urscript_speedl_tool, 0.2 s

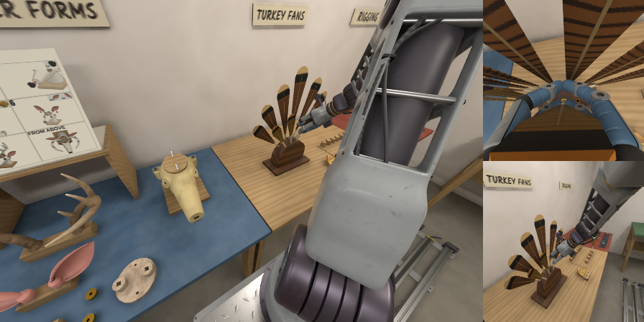R 282 373 675, -44 76 48, 85 19 49, 0, tips 18 -7 146, 18 6 146, -18 8 147, -18 -10 146. Base. Camera 590, 0 65 76, 100 0 0

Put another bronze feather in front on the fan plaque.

speedl(in_tool([0.003, 0.001, 0.001, 0.00, 0.18, -0.01]), a=5)
rq_move(255)
set_thumb([0.000, 0.000, 0.000])
set_index([0.000, 0.000, 0.000])
set_middle([0.000, 0.000, 0.000])
set_ring([0.000, 0.000, 0.000])
set_base([0.000, 0.000, 0.00])
